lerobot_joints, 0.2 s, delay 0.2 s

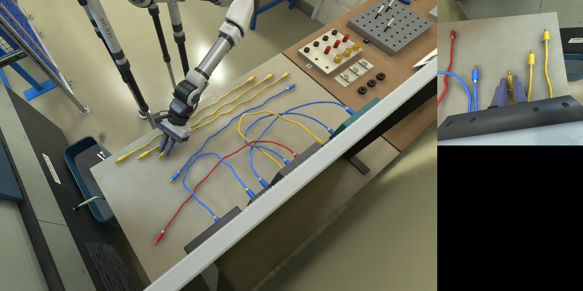R joints -46 96 111 121 101 24 -7, 683 -227 26, 22 -67 -71, -95 -31 0, 14. Torso joints 676. Base. Camera 1066 -259 769, -35 24 -90, 58 82 -1
{"j1.pos": -46.1, "j2.pos": 95.7, "j3.pos": 111.5, "j4.pos": 120.9, "j5.pos": 101.2, "j6.pos": 23.8, "j7.pos": -6.7, "grip.pos": 12, "t1.pos": 675.5, "forward.pos": 0.0, "left.pos": 0.0, "turn_left.pos": 0.0}

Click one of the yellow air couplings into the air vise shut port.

{"j1.pos": -45.7, "j2.pos": 93.1, "j3.pos": 102.5, "j4.pos": 123.1, "j5.pos": 119.1, "j6.pos": 37.5, "j7.pos": -35.4, "grip.pos": 0, "t1.pos": 675.5, "forward.pos": 0.2, "left.pos": 0.0, "turn_left.pos": 0.0}
